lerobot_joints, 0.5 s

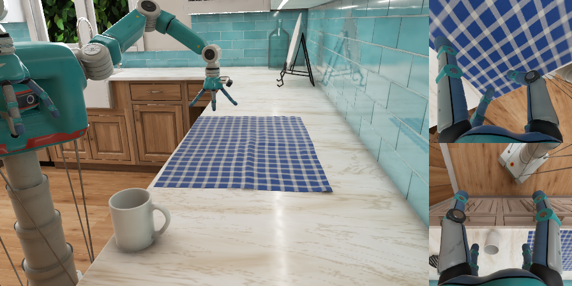R joints 106 28 -70 84 107 -97 -10, 418 1 233, 0 0 -100, 0 100 0, 126, tips 0 -73 123, 72 0 123, 0 72 123, -72 0 123. L joints 61 138 -106 99 -60 57 -72, 95 710 73, 0 0 -100, 85 -53 0, 34, tips 0 23 123, 92 0 112, 0 -24 123, -94 0 110. Torso joints 478. Camera 1141 -23 401, -77 53 -36, 58 81 -3
{"right_j1.pos": 106.2, "right_j2.pos": 27.6, "right_j3.pos": -69.6, "right_j4.pos": 83.6, "right_j5.pos": 107.0, "right_j6.pos": -97.2, "right_j7.pos": -10.0, "right_grip.pos": 100, "right_thumb_x.pos": 0.0, "right_thumb_y.pos": -72.5, "right_thumb_z.pos": 123.2, "right_index_x.pos": 72.4, "right_index_y.pos": 0.0, "right_index_z.pos": 123.3, "right_middle_x.pos": 0.0, "right_middle_y.pos": 72.4, "right_middle_z.pos": 123.3, "right_ring_x.pos": -72.4, "right_ring_y.pos": 0.0, "right_ring_z.pos": 123.3, "left_j1.pos": 60.6, "left_j2.pos": 138.0, "left_j3.pos": -105.9, "left_j4.pos": 99.2, "left_j5.pos": -59.9, "left_j6.pos": 56.6, "left_j7.pos": -71.9, "left_grip.pos": 27, "left_thumb_x.pos": 0.0, "left_thumb_y.pos": 23.4, "left_thumb_z.pos": 123.3, "left_index_x.pos": 92.1, "left_index_y.pos": 0.0, "left_index_z.pos": 112.2, "left_middle_x.pos": 0.0, "left_middle_y.pos": -23.6, "left_middle_z.pos": 123.2, "left_ring_x.pos": -94.4, "left_ring_y.pos": 0.0, "left_ring_z.pos": 110.2, "t1.pos": 477.8}

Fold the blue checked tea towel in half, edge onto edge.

{"right_j1.pos": 106.1, "right_j2.pos": 27.6, "right_j3.pos": -69.7, "right_j4.pos": 83.7, "right_j5.pos": 107.0, "right_j6.pos": -97.1, "right_j7.pos": -10.0, "right_grip.pos": 100, "right_thumb_x.pos": 0.0, "right_thumb_y.pos": -72.5, "right_thumb_z.pos": 123.2, "right_index_x.pos": 72.3, "right_index_y.pos": 0.0, "right_index_z.pos": 123.3, "right_middle_x.pos": 0.0, "right_middle_y.pos": 72.3, "right_middle_z.pos": 123.3, "right_ring_x.pos": -72.3, "right_ring_y.pos": 0.0, "right_ring_z.pos": 123.3, "left_j1.pos": 60.5, "left_j2.pos": 142.8, "left_j3.pos": -117.2, "left_j4.pos": 95.5, "left_j5.pos": -53.6, "left_j6.pos": 51.7, "left_j7.pos": -95.6, "left_grip.pos": 27, "left_thumb_x.pos": 0.0, "left_thumb_y.pos": 23.6, "left_thumb_z.pos": 123.3, "left_index_x.pos": 96.5, "left_index_y.pos": 0.0, "left_index_z.pos": 108.0, "left_middle_x.pos": 0.0, "left_middle_y.pos": -23.9, "left_middle_z.pos": 123.3, "left_ring_x.pos": -97.0, "left_ring_y.pos": 0.0, "left_ring_z.pos": 107.7, "t1.pos": 478.7}
